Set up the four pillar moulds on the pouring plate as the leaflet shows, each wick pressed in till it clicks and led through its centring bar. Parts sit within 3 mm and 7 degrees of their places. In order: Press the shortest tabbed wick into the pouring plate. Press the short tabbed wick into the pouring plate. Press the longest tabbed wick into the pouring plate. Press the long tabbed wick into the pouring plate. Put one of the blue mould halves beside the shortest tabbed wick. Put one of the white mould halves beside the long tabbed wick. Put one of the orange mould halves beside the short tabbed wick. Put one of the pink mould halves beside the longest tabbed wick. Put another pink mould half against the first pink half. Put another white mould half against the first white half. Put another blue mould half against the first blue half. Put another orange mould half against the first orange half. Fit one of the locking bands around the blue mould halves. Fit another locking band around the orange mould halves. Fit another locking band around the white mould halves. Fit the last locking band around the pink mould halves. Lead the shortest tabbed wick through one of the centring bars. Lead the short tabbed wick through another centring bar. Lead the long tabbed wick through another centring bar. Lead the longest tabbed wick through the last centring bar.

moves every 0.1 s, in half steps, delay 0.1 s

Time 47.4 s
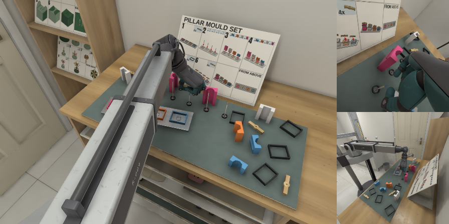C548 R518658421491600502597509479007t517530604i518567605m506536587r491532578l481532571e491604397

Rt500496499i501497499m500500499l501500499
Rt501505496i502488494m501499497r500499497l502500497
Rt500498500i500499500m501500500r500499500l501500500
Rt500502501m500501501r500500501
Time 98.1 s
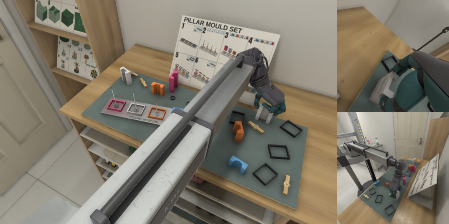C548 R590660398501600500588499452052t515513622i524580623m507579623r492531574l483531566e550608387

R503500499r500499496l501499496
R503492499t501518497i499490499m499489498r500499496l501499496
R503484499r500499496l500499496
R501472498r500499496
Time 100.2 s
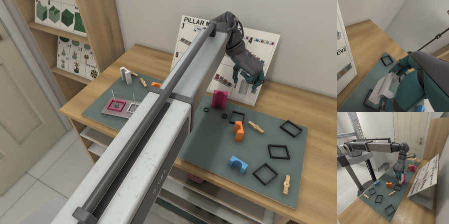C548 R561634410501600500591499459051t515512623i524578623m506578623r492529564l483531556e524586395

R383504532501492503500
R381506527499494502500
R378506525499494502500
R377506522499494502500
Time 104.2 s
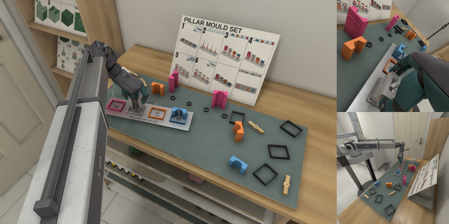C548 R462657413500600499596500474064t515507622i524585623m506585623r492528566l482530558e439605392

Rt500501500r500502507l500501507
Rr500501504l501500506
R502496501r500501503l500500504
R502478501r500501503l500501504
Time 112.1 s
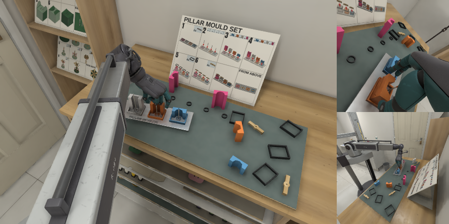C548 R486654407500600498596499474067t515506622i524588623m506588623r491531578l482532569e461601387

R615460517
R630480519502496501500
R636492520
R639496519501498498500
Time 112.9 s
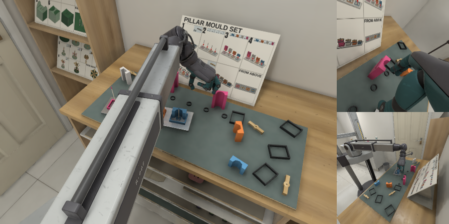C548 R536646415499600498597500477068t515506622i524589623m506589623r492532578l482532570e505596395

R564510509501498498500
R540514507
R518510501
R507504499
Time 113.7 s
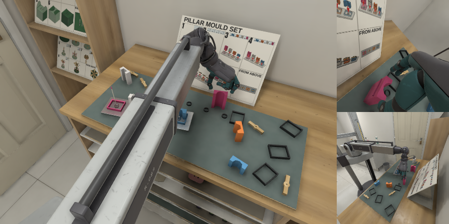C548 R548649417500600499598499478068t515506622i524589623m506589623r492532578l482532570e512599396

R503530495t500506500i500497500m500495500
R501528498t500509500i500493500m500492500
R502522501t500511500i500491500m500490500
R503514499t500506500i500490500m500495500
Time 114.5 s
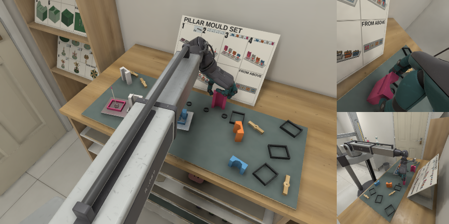C548 R548656417501600500597499478053t515512622i524580623m506580623r492531578l482532570e512605395

Ri499492500m500490498r500499496l502499496
Rt501517497i499489499m500487497r500499496l502500496
Rt500517497r500499496l502500496
Rm500488498r500499496l501499496
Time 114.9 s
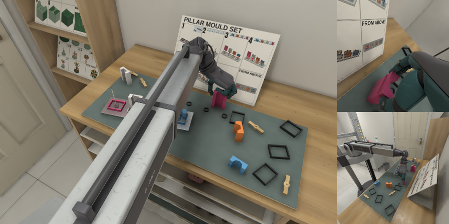C548 R548656416501600500597499478051t516513622i523579623m506578623r492530573l483531564e512605395

R502492501r500499496l500499496
R502484501r500499496l500499496
R503472499t500518496i500491499r500499496
R503466499r500499496l501501498
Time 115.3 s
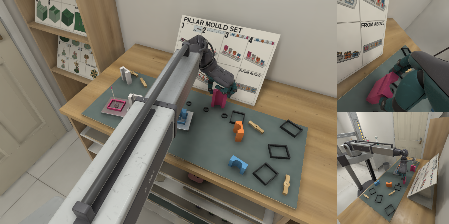C548 R548653417501600499597499478051t516512622i524578623m507578623r492529568l483530559e512602395

R503468499r500500496
R501476498
hold
Rr500500497l500500499
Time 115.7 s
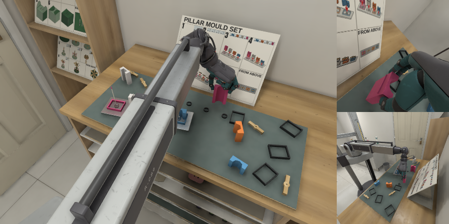C548 R548648416501600500597499478051t516513622i524579623m507578623r492529566l484531557e512598395

R503498499
hold
R502494501
R494478503
R481460510
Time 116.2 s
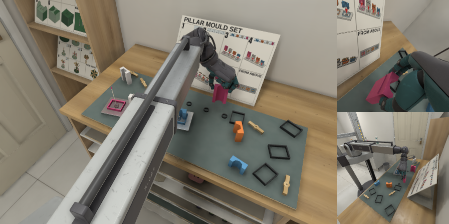C548 R548646417501600499597499478051t516513622i524579623m507579623r492528564l483531556e512596396

R448448523500502500500
R416448535
R391456542499502502500
R381470538
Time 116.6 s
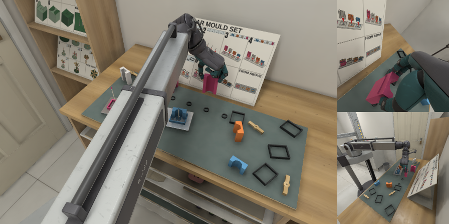C548 R532636423501600499597499477051t516513622i524579623m507579623r492528564l483531556e498588402

R377476534499502502500
R373478529
R373478522499502502500
R374478516
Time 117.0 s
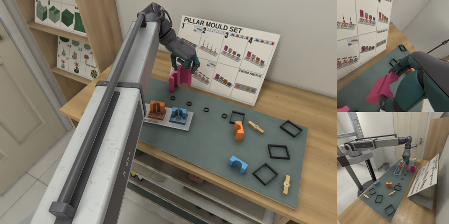C548 R505632429501600499597499475051t516513622i524579623m507579623r492528564l483531556e476584408

R373478508498502503500
R370480502
R372484494
R371490489
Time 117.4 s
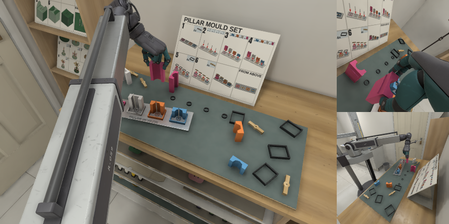C548 R478628430500600498597499474051t515513622i524579623m507579623r492528564l483531556e452580409

R373502481499502502500
R376514475
R385536471
R399558470498500503500
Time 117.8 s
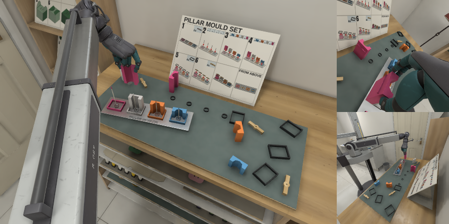C548 R452631425500600498596499474051t515513622i524579623m507579623r492528564l483531556e430582405

R429572476
R460574486t501518497m499488497l500500501
R485558494
R495540497
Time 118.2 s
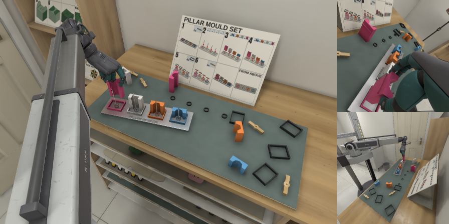C548 R441645422499600497596500474051t516513622i524579623m506578623r492528564l483531556e421594402

R501518498
R503506499
hold
hold
hold
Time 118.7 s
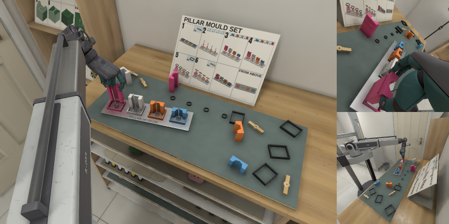C548 R441647421499600497596500474051t516513622i524579623m506578623r492528564l483531556e421597402

hold
R504498500
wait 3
R502504497
R500510491501498498500
R499512490
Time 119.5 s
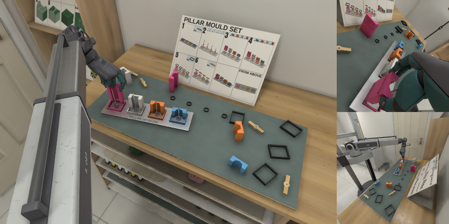C548 R441648421499600497597500474051t516513622i524579623m506578623r492528564l483531556e421598401

R499508493
R501508498
R503510499
R503512499
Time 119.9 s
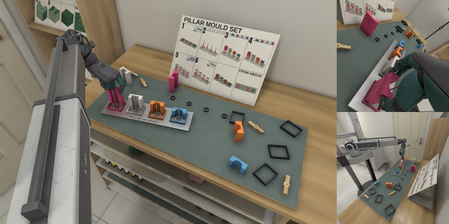C548 R440651420500600498597500474051t516513622i524578623m506578623r492528564l483531556e420599400

R503514499t501514498i499493500m500491498
R504516500t500505499i500498500m500497499r500500499
R504508500t500499500i500501500m500501500r500500501
R503502499r499500500
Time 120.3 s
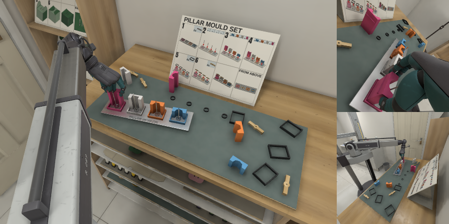C548 R440653420500600498597500474054t516511623i524580623m506579623r492528565l483531556e420602400

Rt500499500i500501500m500501500r500500499
Rt500499500i500501500m500501500r500500499
Rt500497500i500503500m500503500
Rt500494499i500507500m500508500r500500503l500499504
Ri500507500r500499505l500500505
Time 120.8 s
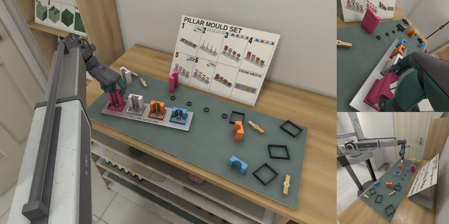C548 R440653420500600498597500474061t516508623i524583623m506583623r492528565l483531557e420602400

Rt499499500r499502509l500501509
Rr499502507l500501506
Rr499501504l500500506
Rt500501500r500501503l500500505
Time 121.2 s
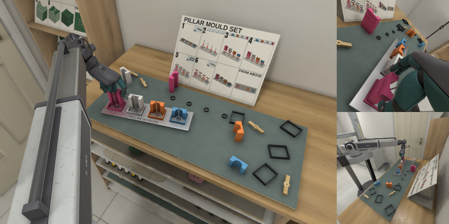C548 R440653420500600498597500474067t515506622i524588623m506588623r491530574l482531565e420602400

R504486500r500501503
R504466500
R521446507499488502500r500501501l500501502
R545434519500468500500
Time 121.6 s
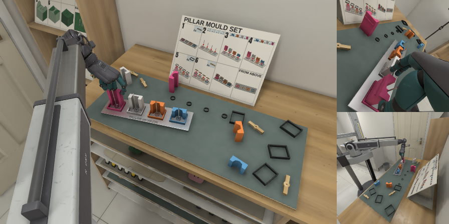C548 R442647420499600497597500477067t515507622i524588623m506588623r491531578l482531569e421596400

R575444534502446501500t500499500i500501500m500501500
R597468544502430501500l500501501
R612492550502424501500l500501501
R612508550503424499500
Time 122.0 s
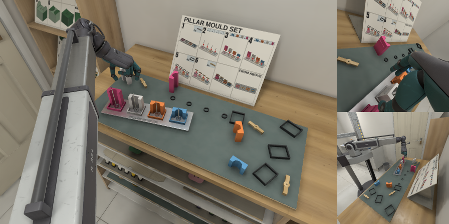C548 R459640428500600497598501522068t515506622i524589623m506589623r492532578l482532570e438590395

R614516551503426499500
R615518549504428500500
R613518548504432500500
R609518546504436500500
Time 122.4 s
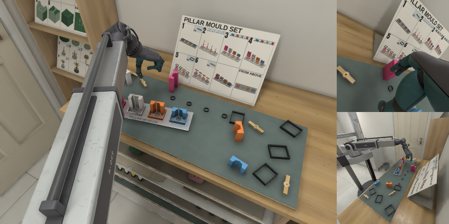C548 R482643439501600498574501567068t515506622i524589623m506589623r492532578l482532570e464593393

R597518544503444502500
R583518536503454502500
R560518525504468500500
R538518515503482499500
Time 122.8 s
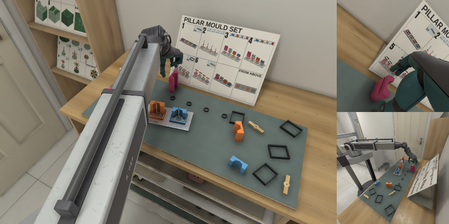C548 R499646447501600499548500588068t515506622i524589623m506589623r492532578l482532570e485596396

R518514508502492501500
R508508502
hold
R503500499500500500500
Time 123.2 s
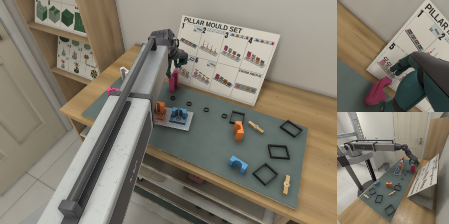C548 R501649447500600500545500589068t515506622i524589623m506589623r492532578l482532570e488598396

hold
hold
R501508498
R503520499501498498500t500501500i500499500
R503528499t500505500i500496500m500496500
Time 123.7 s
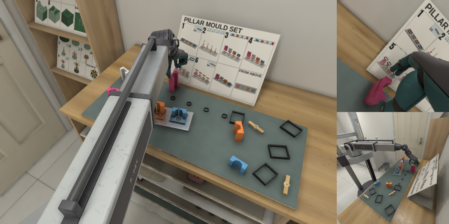C548 R501650447501600500544500590068t515506622i524589623m506589623r492532578l482532570e488599396

R503530499t500508500i500493500m500493500
R503524499t500510500i500490500m500490500
R503516499t500509500i500495500m500495500
R503510499t500495500i500495500m500495500
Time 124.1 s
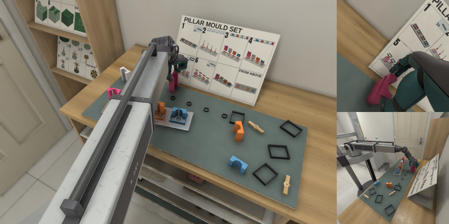C548 R501655448501600500544499590054t515513622i524581623m506581623r492532578l482532570e488604396

Rt501500499i499498500m500498499
Rt501508499i499495500m500494499r500499496l501499498
Rt501518497i499493499m500493498l501499496
Ri499492500m500492499r500499496l502499496
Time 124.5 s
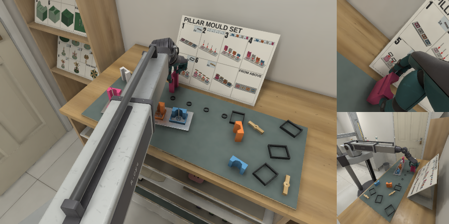C548 R501656448501600500544499590053t515512622i524580623m506579623r492531577l482532569e488604396

Rt501519496i499489499m500489498r500499496l502500496
Rt501518497i499488499r500499496l502500496
Rr500499496l501499496
R503494499r500499496l500499496
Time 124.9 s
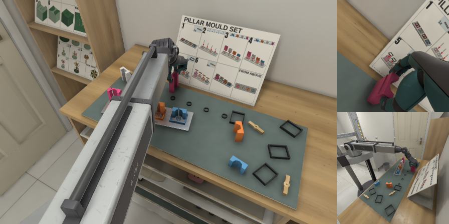C548 R501656448502600500544499590051t515513622i523579623m507579623r492530572l484531563e488604396

R503488499r500499496l500499496
R503476499i500490499r500499496
R501466498r500499496l501501498
R501466498t500518496r500500496
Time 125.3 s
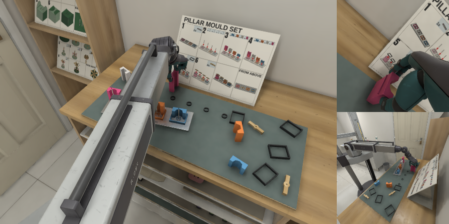C548 R502653447502600500544499590051t515513622i524579623m507579623r492529568l483530559e488601396

R502472501
R502484501
R503492499m499489498r500500497l500500499
hold
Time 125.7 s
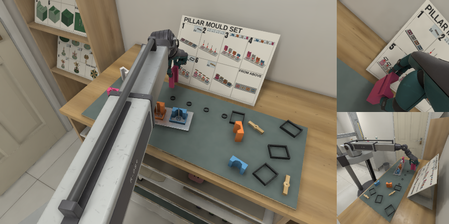C548 R501648447502600500544499590051t515513622i524579623m507579623r492529566l484531557e488598396

R503498499
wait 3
R500500500
hold
hold
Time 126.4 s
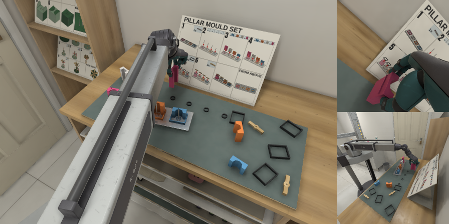C548 R501648448501600500544499590051t515513622i524579623m507579623r492529564l483531556e488598396

hold
R501476498
R499448497502498501500t502518496l500500501
R491416492502490501500
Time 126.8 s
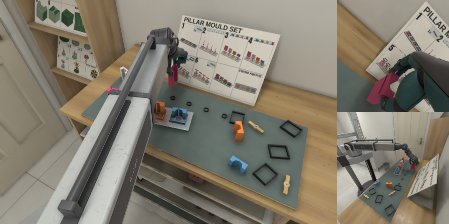C548 R501643447501600501543499590051t515513622i524579623m507579623r492529564l483531556e488593395

R480396486500482500500
R464386477500470500500
R450388471499458502500
R434398462497446501500
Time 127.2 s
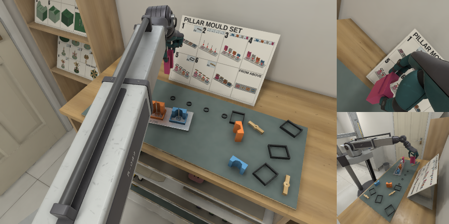C548 R493621443501600501524499597051t515513622i524579623m506579623r492529564l483531556e486575390

R422410455498436499500
R412424448500428500500
R405436444499422502500
R399448443499416502500
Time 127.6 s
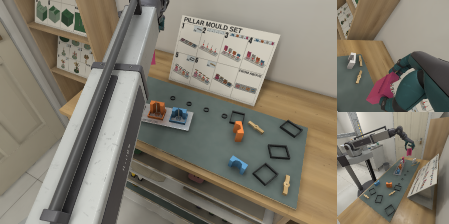C548 R475605433503600501475499597051t515513622i524579623m506579623r492529564l483531556e482561382

R395462442499414502500
R392482439499412502500
R392506439496412502500
R404542446496420502500
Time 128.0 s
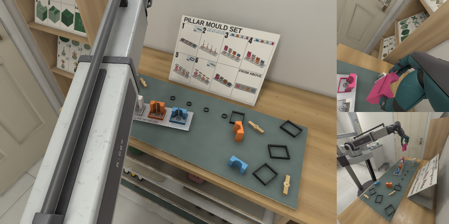C548 R453601420502600503424500565051t515513622i524579623m506579623r492529564l483531556e474557380

R418574454499432502500
R442602465499450502500
R461618476499466502500t500518496i499489499
R480626486499480502500
